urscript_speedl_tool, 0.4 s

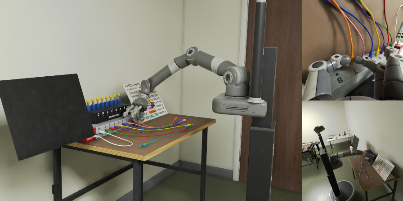R -103 507 2250, -29 81 -50, -41 -58 -70, 5, tips 0 -17 157, 30 95 177, 0 10 160, -30 95 177. Base. Camera 545, 0 16 99, 100 -1 0

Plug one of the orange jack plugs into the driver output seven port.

speedl(in_tool([-0.043, 0.000, -0.001, 0.00, -0.01, -0.01]), a=5)
rq_move(255)
set_thumb([0.000, 0.000, 0.000])
set_index([0.000, 0.000, 0.000])
set_middle([0.000, 0.000, 0.000])
set_ring([0.000, 0.000, 0.000])
set_base([0.000, 0.000, 0.000])
